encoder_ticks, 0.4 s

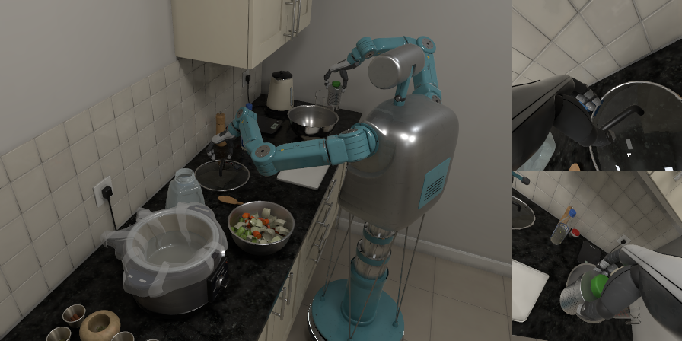R joints 136 46 -101 120 -89 76 -115, 432 -150 1261, 0 0 -100, 98 18 0, 59, tips 15 9 125, 22 82 125, 4 84 125. L joints 68 38 -57 77 30 -91 76, 610 355 1016, 0 0 -100, -66 -75 1, 52, tips 15 -14 125, 21 -80 125, 4 -81 125. Torso joints 378. Base. Camera -601 1288 1947, 61 -57 -55, -67 -74 3
3594,2575,897,3416,1032,2911,741,59,15,9,125,22,82,125,4,84,125,2818,2483,1394,2926,2391,1009,2912,52,15,-14,125,21,-80,125,4,-81,125,378,0,0,2048

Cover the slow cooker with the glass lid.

3594,2575,898,3415,1033,2912,741,44,18,51,115,20,55,120,5,69,122,2810,2484,1392,2923,2389,1030,2902,47,15,-19,125,21,-76,125,4,-77,125,379,0,0,2048
